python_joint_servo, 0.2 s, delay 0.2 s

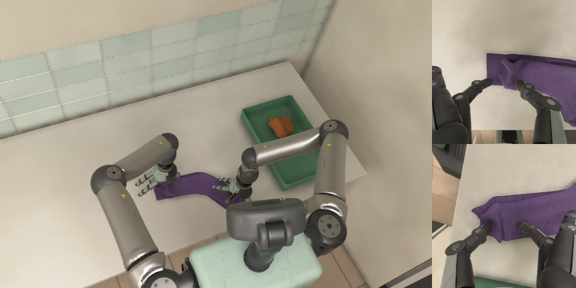R joints 94 41 -123 119 -60 -13 134, 416 -199 826, 3 2 -100, 87 50 3, 44, tips 0 -32 145, 23 102 130, 0 30 146, -23 101 131. L joints 93 12 -115 80 -66 7 -114, 564 56 858, 0 0 -100, -6 -100 0, 40, tips 0 30 145, 23 -102 130, 0 -28 146, -23 -103 129. Torso joints 758. Base. Camera -151 322 2364, 46 -30 -84, -39 -92 11
right.servo_j([1.636, 0.722, -2.145, 2.079, -1.048, -0.228, 2.333])
right.gripper.move(0.044)
right.move_thumb(0.000, -0.032, 0.145)
right.move_index(0.023, 0.102, 0.130)
right.move_middle(0.000, 0.030, 0.146)
right.move_ring(-0.023, 0.101, 0.131)
left.servo_j([1.624, 0.203, -2.009, 1.397, -1.155, 0.115, -1.988])
left.gripper.move(0.040)
left.move_thumb(0.000, 0.030, 0.145)
left.move_index(0.023, -0.102, 0.130)
left.move_middle(0.000, -0.028, 0.146)
left.move_ring(-0.023, -0.103, 0.129)
torso.move(0.758)
base.move(0.000, 0.000, 0.000)

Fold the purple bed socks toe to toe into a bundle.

right.move_middle(0.000, 0.031, 0.147)
right.move_ring(-0.023, 0.103, 0.129)
left.servo_j([1.666, 0.229, -1.991, 1.435, -1.187, 0.139, -1.982])
left.move_middle(0.000, -0.028, 0.147)
left.move_ring(-0.023, -0.102, 0.129)
